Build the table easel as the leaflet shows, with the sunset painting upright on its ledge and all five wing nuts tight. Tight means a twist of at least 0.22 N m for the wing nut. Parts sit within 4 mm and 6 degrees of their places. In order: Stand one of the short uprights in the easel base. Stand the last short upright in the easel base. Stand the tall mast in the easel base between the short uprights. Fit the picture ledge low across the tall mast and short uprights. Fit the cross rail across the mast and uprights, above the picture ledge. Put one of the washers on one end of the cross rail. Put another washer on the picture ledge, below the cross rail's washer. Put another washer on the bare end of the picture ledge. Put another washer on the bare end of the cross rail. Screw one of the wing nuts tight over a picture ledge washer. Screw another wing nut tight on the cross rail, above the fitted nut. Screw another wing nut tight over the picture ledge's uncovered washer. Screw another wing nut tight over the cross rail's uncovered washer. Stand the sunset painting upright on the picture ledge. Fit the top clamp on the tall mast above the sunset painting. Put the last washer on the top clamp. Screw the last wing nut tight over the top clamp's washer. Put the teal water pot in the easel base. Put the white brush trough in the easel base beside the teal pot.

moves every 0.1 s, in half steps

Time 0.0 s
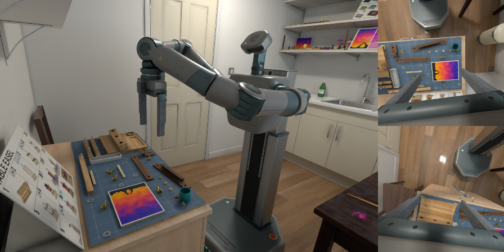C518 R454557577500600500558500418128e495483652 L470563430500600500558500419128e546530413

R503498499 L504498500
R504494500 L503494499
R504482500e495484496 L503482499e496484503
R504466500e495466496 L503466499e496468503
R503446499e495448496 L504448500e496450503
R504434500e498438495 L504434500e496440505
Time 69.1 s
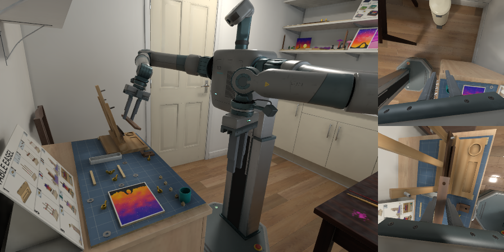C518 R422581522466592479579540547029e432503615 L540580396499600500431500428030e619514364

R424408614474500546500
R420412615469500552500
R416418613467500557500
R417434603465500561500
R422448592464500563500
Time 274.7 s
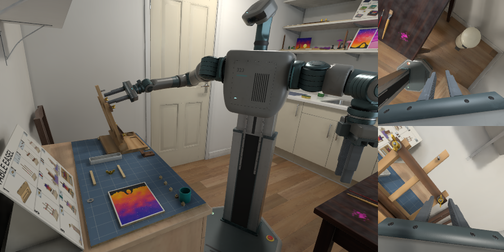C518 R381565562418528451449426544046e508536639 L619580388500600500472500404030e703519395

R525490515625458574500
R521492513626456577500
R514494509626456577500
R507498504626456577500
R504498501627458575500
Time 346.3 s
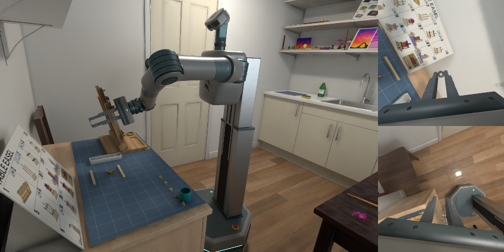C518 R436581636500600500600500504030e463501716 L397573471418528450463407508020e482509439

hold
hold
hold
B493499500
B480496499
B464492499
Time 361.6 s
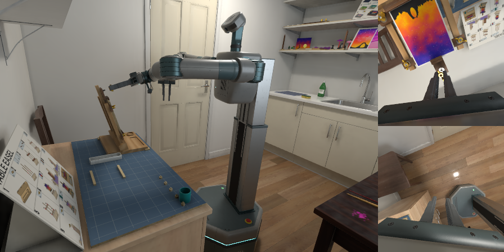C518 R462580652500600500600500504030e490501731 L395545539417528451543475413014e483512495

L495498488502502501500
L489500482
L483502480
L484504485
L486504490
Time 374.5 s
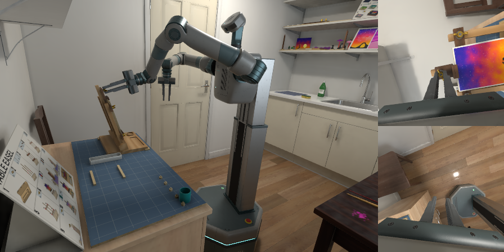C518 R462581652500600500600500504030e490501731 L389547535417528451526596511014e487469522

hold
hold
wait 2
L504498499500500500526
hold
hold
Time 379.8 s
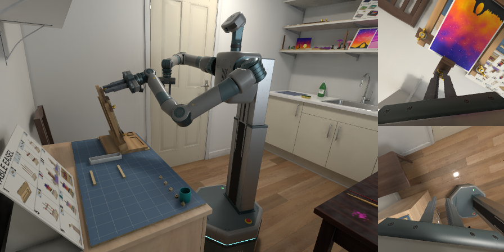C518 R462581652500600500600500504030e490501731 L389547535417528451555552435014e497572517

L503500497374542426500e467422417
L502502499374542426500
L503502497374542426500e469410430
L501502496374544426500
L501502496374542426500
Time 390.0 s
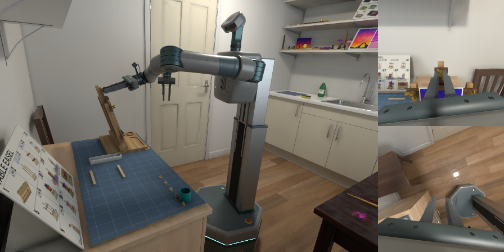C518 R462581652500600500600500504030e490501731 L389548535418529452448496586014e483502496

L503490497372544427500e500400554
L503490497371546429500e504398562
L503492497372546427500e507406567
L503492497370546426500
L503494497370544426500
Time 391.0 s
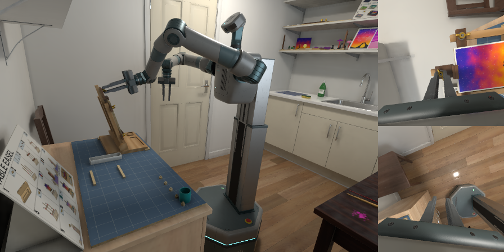C518 R462581652500600500600500504030e490501731 L388547534417528452524596514014e486473516

hold
hold
L504498499500500500526
hold
hold
L502498499
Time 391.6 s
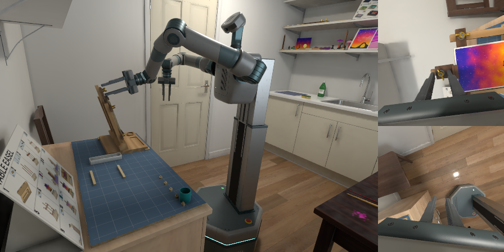C518 R462581652500600500600500504030e490501731 L389547534417528452524596514040e486473516

L502498499504500501500
L506498502530490518500e490538464
L511496504567478540500
L519494506599466558500
L523490507615460569500
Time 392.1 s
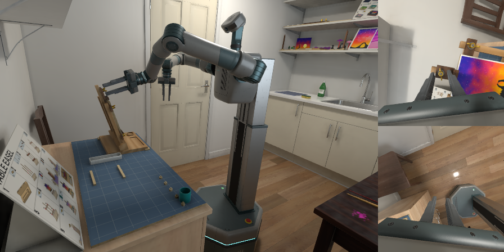C518 R462581652500600500600500504030e490501731 L390547535417529452501587550040e485480509

L524490510620458572500
L520490510624458574500
L515494507624458574500
L508496500624458574500
L505498497624458574500
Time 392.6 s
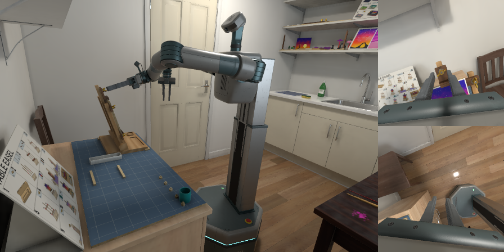C518 R462581652500600500600500504030e490501731 L393546537417529452452507587040e483497497

L503498497624456574500
L497500495624456574500
L490502491624456574500
L481506486623458576500e511618493
L476508482621458575500e512612502
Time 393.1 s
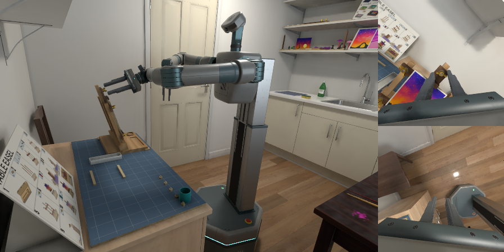C518 R462581652500600500600500504030e490501731 L391546536417529452451420536040e484521492

L480506483595466559500
L489502488556480536500
L499500496522492515500
L502498499
hold
hold
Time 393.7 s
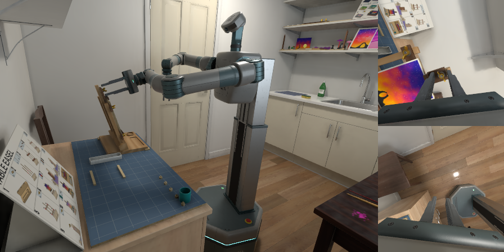C518 R462581652500600500600500504030e490501731 L389547534417528452467405501040e486532493

L502498499500500500460
hold
hold
hold
L504498499487504494500
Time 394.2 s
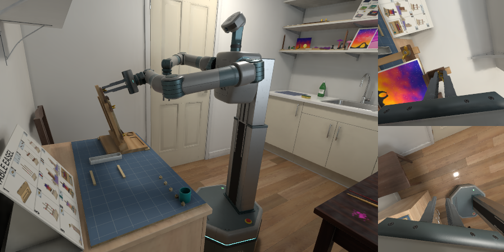C518 R462581652500600500600500504030e490501731 L388547534417528451467405501014e486532493

L504498499452516473500
L502498499413530450500
L502496499386538434500
L502498499376542426500e487388509
Re497496497 L502498499372542425500
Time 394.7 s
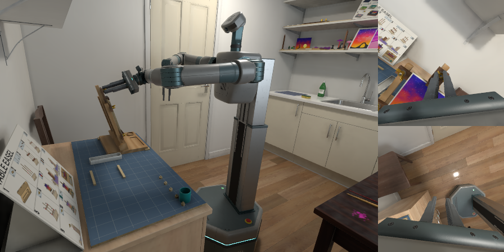C518 R462581652500600500600500504030e490501731 L388547535417528452446436555014e484518492

L503498497372544425500
L503500497372544425500
L503500497372544425500
L503500497372544425500
L503500497385538433500
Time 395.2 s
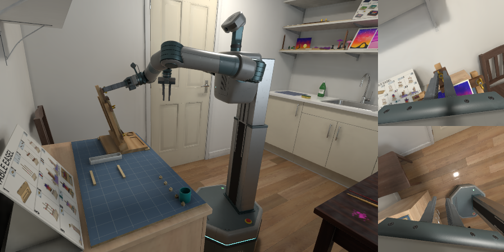C518 R462581652500600500600500504030e490501731 L388547535417528452462534586014e483496498

L503498497420526453500
L503498497458514474500
hold
hold
hold
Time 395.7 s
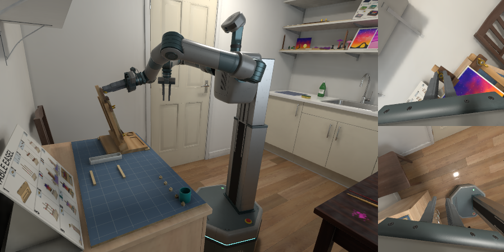C518 R462581652500600500600500504030e490501731 L388547534417528452482568571014e484488502

L505498497498500499515
L505498497498500499510
hold
hold
hold
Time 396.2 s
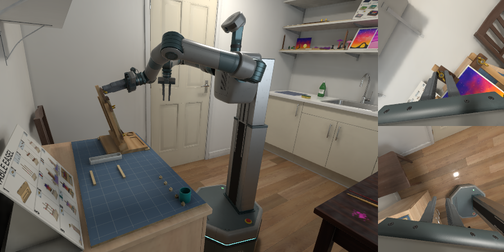C518 R462580652500600500600500504030e490501731 L389547534417528452482568571024e484488502

L513494506
L526490512
L540492512503500497500
L550500501509498492500
L565520474526492489500
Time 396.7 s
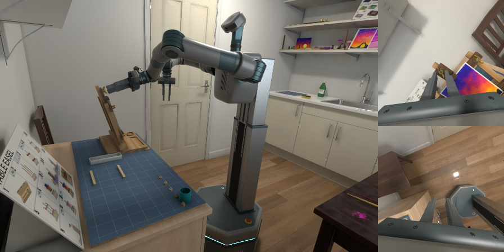C518 R462581652500600500600500504030e490501731 L394547536418531452483567573024e484487501

L582542444547484489500
L599560417565476493500e541530373
L610570402573470493500
L613572397573464495500
L614570395571460495536
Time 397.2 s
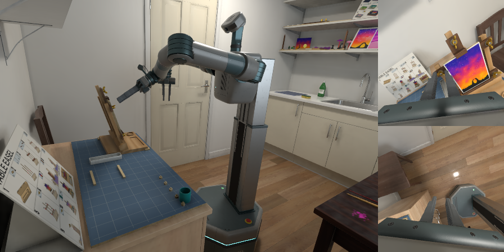C518 R462580652500600500600500504030e490501731 L414559519428556458471531591024e493492477

L612570394567456493500
L611568392563456492500
L611566390559456491500
L612566388555456490500
L612564388552454487500
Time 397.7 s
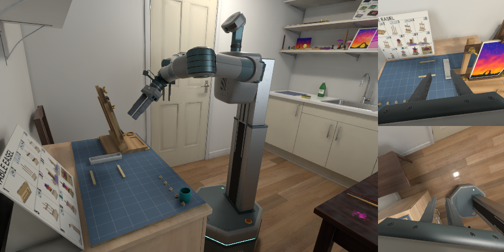C518 R462581652500600500600500504030e490501731 L436573497443576467445494583060e513504449

L612562388546456485500e627534401
L610560387543458484500
L610558387539460483500
L608558387536464480500
L608556387530468478500
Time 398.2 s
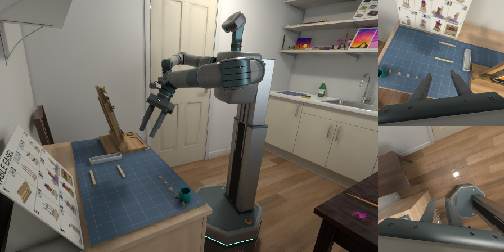C518 R462580652500600500600500504030e490501731 L458586474461589478422481560060e540510431

L607554384527476475500
L607552384523482474500
L605550382519490472500
L605550382517494472500
L604548381517498472500e591504484
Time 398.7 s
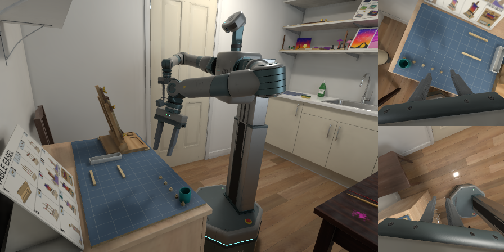C518 R462580652500600500600500504030e490501731 L480597450481598489414489549060e566514422

L602546381516498474500e581504489
L600544380515500473500e569500492
L597542381514500475500
L587538393510500480500
L572532407506500487500
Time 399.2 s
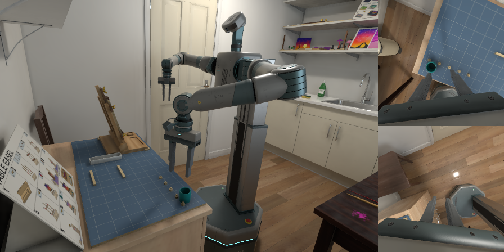C518 R462580652500600500600500504030e490501731 L499606426498600499413499548060e581514421

L551530436502500492500
L528528463
L512522487
hold
hold
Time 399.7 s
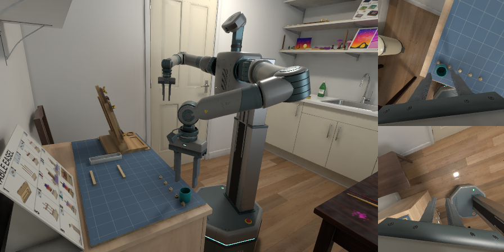C518 R462580652500600500600500504030e490501731 L503611420501600500413500548060e584516421

hold
L502498501
hold
hold
L499500502
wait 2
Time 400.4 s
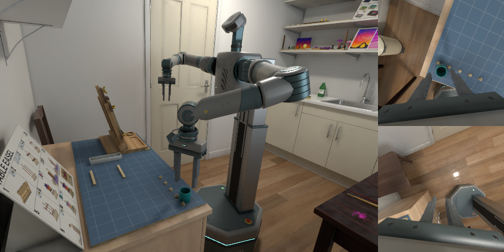C518 R462580652500600500600500504030e490501731 L503611420500600500412501548060e584516421

hold
L501512502
L501530504501500502500
L503550505
L501560502
L501558502
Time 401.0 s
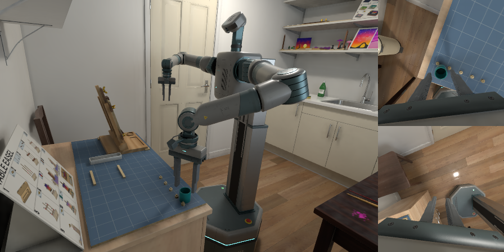C518 R462580652500600500600500504030e490501731 L503618420500600500412500548060e582518421

L502546501
L502530501
L503518503
L501510502
hold
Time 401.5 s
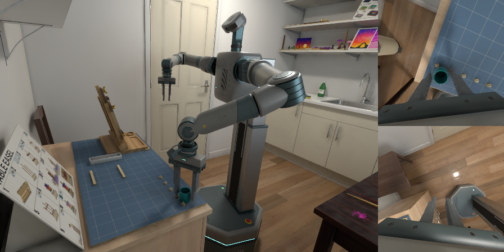C518 R462580652500600500600500504030e490501731 L503625421500600500412499548060e580520421

hold
hold
L502498501500500500460
L502498501500500500460
L502498501500500500460
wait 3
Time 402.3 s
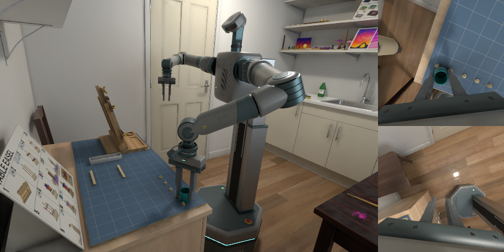C518 R462580652500600500600500504030e490501731 L503625420500600500412499548043e580520421

L501498502500500500490
L501498502500500500490
L501498502500500500490
L502498501
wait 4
L502482501
L500468506
L491458529e496484499
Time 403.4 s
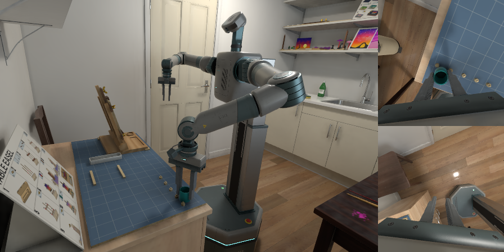C518 R462580652500600500600500504030e490501731 L503624421500600500412499548043e581520421

L480458557500502500500e479482500
L465458592498512499500e464490501
L453456619500524500500e444492504
L445454638500544500500e427492507
L441454645500560500500
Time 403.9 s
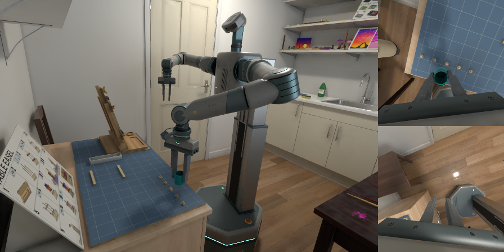C518 R462580652500600500600500504030e490501731 L496615438499600500418500558043e574517421

L441454645501576498500
L441456645501586498500
L437458644501590498500
L436462646500592500500e376490537
L434466645502584501500e368486547
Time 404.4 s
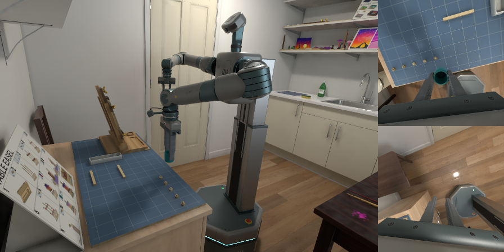C518 R462580652500600500600500504030e490501731 L483607468500600499464501593043e553516426

L435470643502572501500
L440476632502548501500
L447482618502528501500
L462488589
L475492561
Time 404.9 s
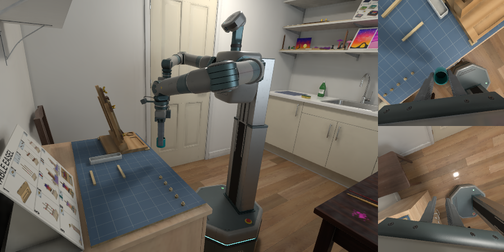C518 R462581652500600500600500504030e490500731 L471602494500600500498500600043e530514436

L488496532
hold
L499498502500500500500
hold
hold
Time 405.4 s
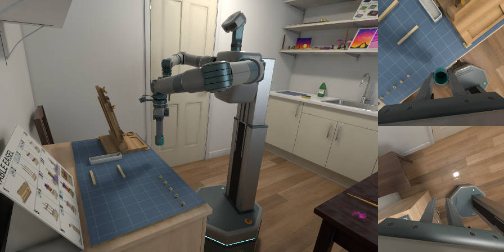C518 R462580652500600500600500504030e490500731 L469602498500600500498500600043e526514438

hold
B503499500
B513496500
B527491500
B539487500
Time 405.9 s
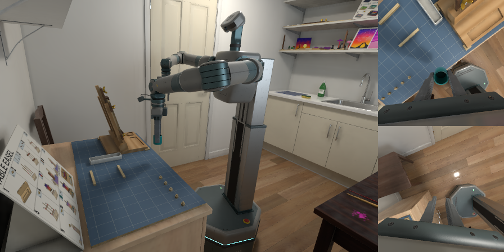C518 R459580652499600500600501504030e485500731 L465601498500600500498500600043e521514438

B544486499
B541487499
B532490500
B519494500
hold
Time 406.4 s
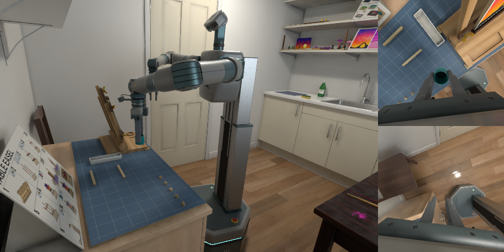C518 R437581652500600500600500504030e466500732 L444602498501600500498500600043e502514439

hold
hold
L498500499
hold
hold
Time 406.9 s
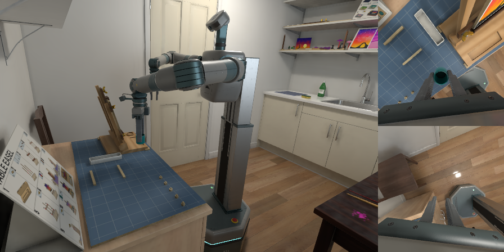C518 R438581652500600500600500503030e466500731 L445602498501600500498500600043e502514439

hold
hold
hold
hold
hold
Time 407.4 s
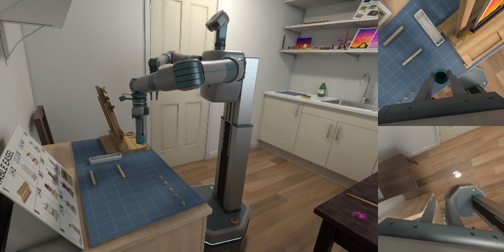C518 R438580652500600500600500503030e466500732 L445602498500600500498500600043e502514439

L496496520
L489492543
L476490585
L462492618
L450496644e389506598
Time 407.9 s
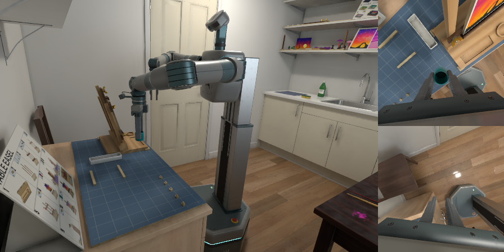C518 R438580652500600500600500503030e466500731 L441601509501600500498500600043e493515445

L444502655e383506615
L439506657
L438512657
L434516654
L433522651
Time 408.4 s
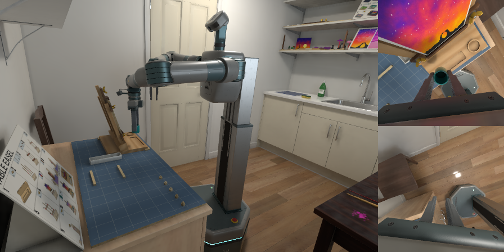C518 R438581653500600500600500504030e466501731 L428602541502600499498501600043e471517470

L430528648e425528649
L428534645
L432536632
L440536613
L458532577
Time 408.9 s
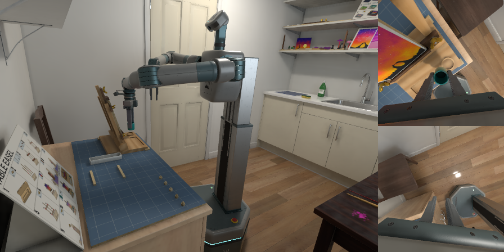C518 R438581653500600500600500503030e466500731 L414609569502600499498501600043e458524500

L474528544
L488518517
hold
hold
hold
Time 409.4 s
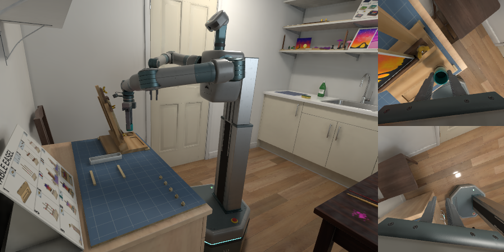C518 R438580652500600500600500504030e466500731 L411613575501600500498500600043e457527507

hold
L501504496
L504510495502500501500
L504518495
L504522495
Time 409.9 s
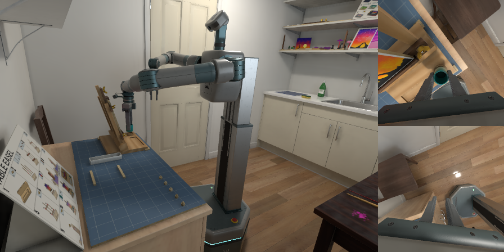C518 R438581653500600500600500503030e466500731 L411615575500600500498500600043e457528506

L503520497
L502516499
L502508499499500502500
L502504499
hold
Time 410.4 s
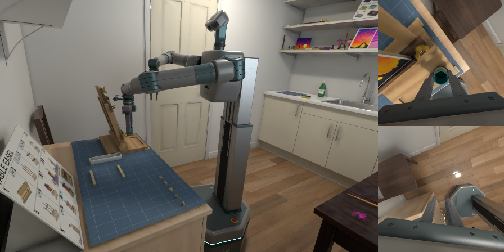C518 R438581653500600500600500504030e466500731 L411618575500600500498500600043e458530506

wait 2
L504498499
L504502499
L504506499
L502510499
L502510499
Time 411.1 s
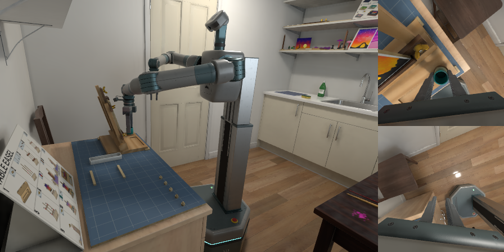C518 R438581652500600500600500503030e466500731 L411619575500600500498500600043e458531506

L502508499
hold
L502502499
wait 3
L502502499500500500514
L502502499500500500512
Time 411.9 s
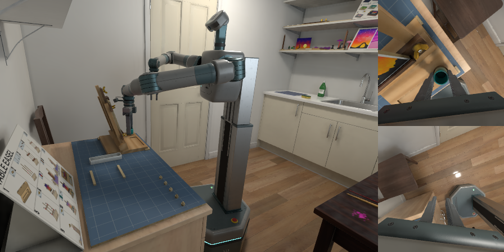C518 R438581653500600500600500504030e466500731 L411620575500600500498500600044e458531506

hold
hold
L502488499
L502470499e495478503
L502448499
